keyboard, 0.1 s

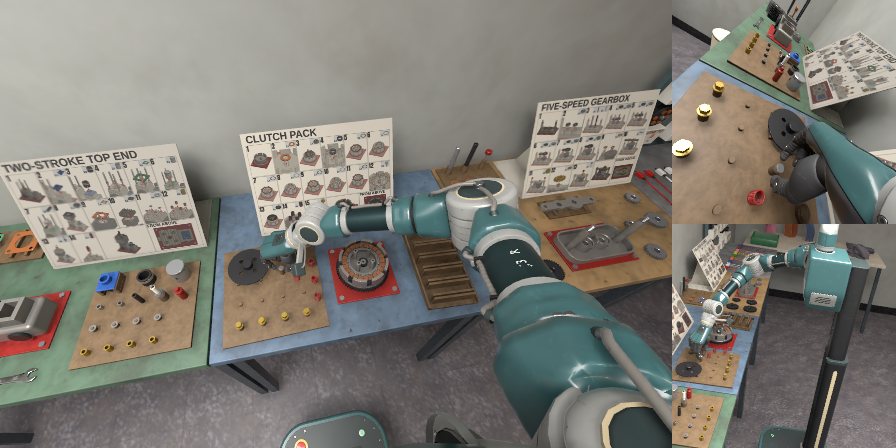R -150 686 369, 0 100 0, -99 0 14, 13, tips 15 27 124, 15 67 125, 6 43 74, -10 41 66, -21 39 59. Base. Head -11 53. Camera 1528, 0 80 60, 100 0 0

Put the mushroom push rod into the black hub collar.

-
